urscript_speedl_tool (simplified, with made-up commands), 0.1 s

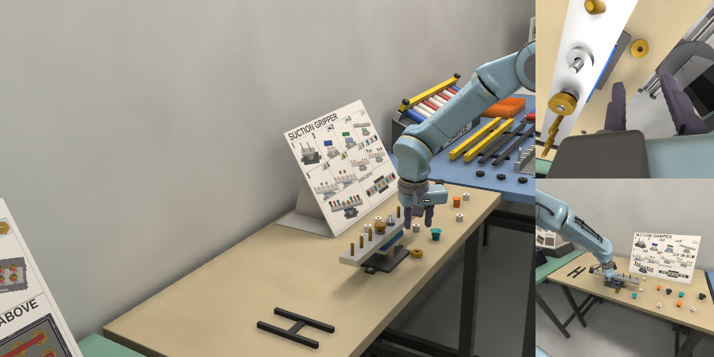R 302 617 1352, -2 99 12, 99 0 13, 38. Base. Camera 715, -2 34 94, 100 5 0

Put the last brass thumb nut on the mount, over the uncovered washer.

speedl(in_tool([-0.009, 0.030, 0.026, 0.21, 0.08, -1.47]), a=5)
rq_move(120)
set_base([0.000, 0.000, 0.00])
